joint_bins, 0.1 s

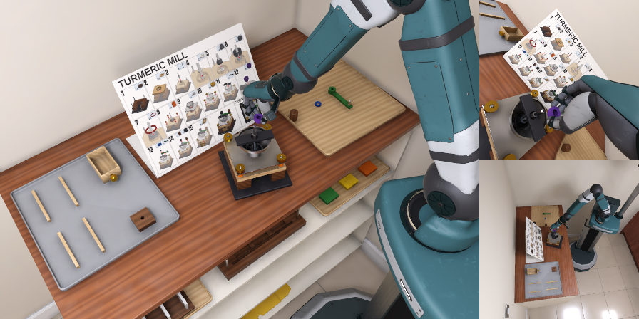R joints 60 26 127 -11 -7, 313 -423 205, -6 -5 -100, 58 -81 1, 17, tips 16 29 124, 24 61 125, 6 61 125. Torso joints 861. Base. Camera 485 351 1029, -10 -61 -78, -99 17 -1

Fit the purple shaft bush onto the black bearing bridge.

126 128 128 127 128 5 128 128 128 128 128 128 128 128 128 128 128 128 128
